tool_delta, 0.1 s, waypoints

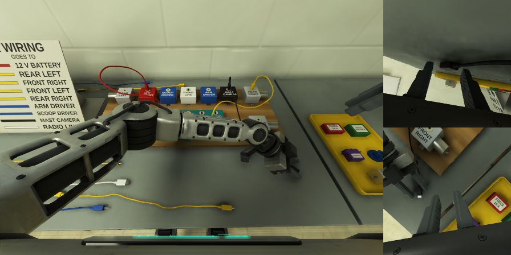R 395 249 249, -26 95 16, 55 0 84, 21. L 322 431 165, 78 58 -26, 32 0 95, 43. Base. Head 0 53. Camera 450, 0 80 60, 100 0 0

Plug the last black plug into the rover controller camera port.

R500500500500501500500 L501499498499500499460 B500500500 E500496
